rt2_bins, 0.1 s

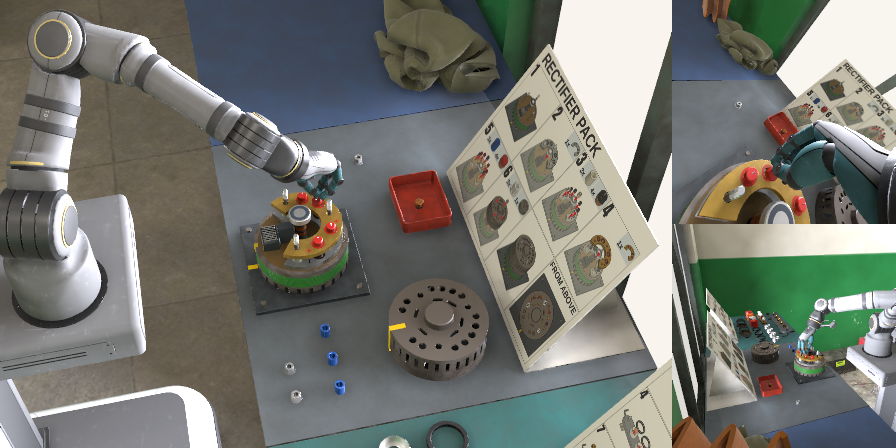R 483 34 122, -2 7 -100, 97 24 0, 0, tips 13 38 102, 19 44 104, 5 44 103. Base. Camera 315 -1001 1279, 12 64 -76, 98 -21 -2

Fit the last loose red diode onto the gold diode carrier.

0 128 128 128 128 128 128 255 128 126 130 128 130 129 128 129 129 128 128 128
